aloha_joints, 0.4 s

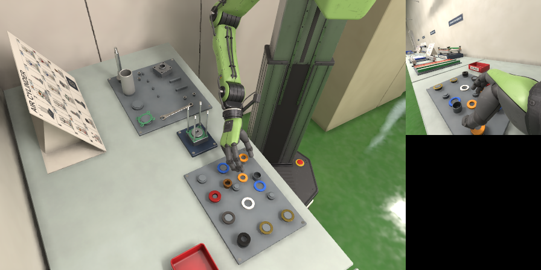R joints -32 25 104 -11 70, 376 -258 49, 48 44 -76, 81 -54 20, 66, tips 15 7 124, 24 88 126, 6 87 125, -10 40 66. Torso joints 874. Base. Camera 963 -423 881, -64 3 -77, 1 100 3
[-0.557, 0.444, 1.819, -0.188, 1.220, 0.68, 0.015, 0.007, 0.124, 0.024, 0.088, 0.126, 0.006, 0.087, 0.125, -0.010, 0.040, 0.066, 0.874, 0.000, 0.000, 0.000]

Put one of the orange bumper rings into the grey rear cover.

[-0.596, 0.464, 1.685, 0.156, 1.386, 0.55, 0.015, 0.013, 0.124, 0.024, 0.081, 0.126, 0.006, 0.081, 0.125, -0.010, 0.040, 0.065, 0.874, 0.000, 0.000, 0.000]
